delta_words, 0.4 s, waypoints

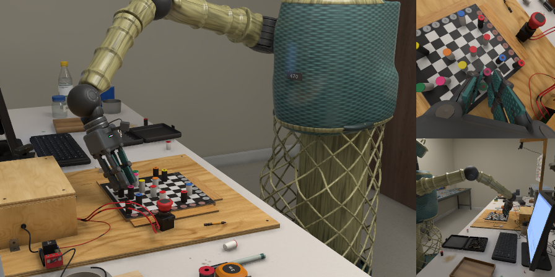R -217 504 1292, 44 87 -22, -45 0 -89, 21. Camera 562, 0 29 96, 100 -1 0

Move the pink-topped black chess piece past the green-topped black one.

R up 2 away 1 tipaway 0 open 10
